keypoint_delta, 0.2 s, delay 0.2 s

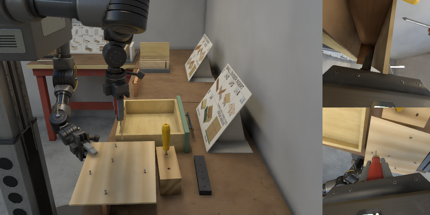R -151 423 866, 0 100 1, 49 0 -87, 27. L -245 581 826, 67 0 -74, 0 -100 0, 22. Base. Camera 1469, 0 42 91, 100 0 0

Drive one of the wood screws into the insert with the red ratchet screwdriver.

R474498517510500472491499523 L500500500500499500500499500 B500500500
